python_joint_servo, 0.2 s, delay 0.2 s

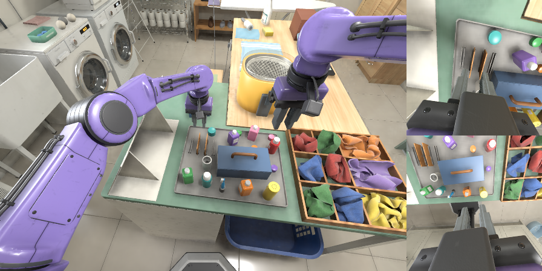R joints 162 32 29 111 -14 -85 62, 442 -204 352, 0 -1 -100, 0 -100 1, 22. L joints 105 -10 34 43 -9 -81 49, 621 14 149, -1 0 -100, -13 -99 0, 26. Torso joints 794. Base. Head 0 52. Camera 126 0 703, 62 0 -79, 0 -100 0
right.servo_j([2.830, 0.552, 0.514, 1.940, -0.240, -1.491, 1.087])
right.gripper.move(0.022)
left.servo_j([1.840, -0.181, 0.595, 0.759, -0.160, -1.409, 0.853])
left.gripper.move(0.026)
torso.move(0.794)
base.move(0.000, 0.000, 0.000)
head.move(0.000, 0.908)

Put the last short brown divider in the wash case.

right.servo_j([2.829, 0.552, 0.513, 1.941, -0.241, -1.489, 1.087])
left.servo_j([1.726, -0.204, 0.556, 0.696, -0.205, -1.326, 0.811])
head.move(0.002, 0.908)
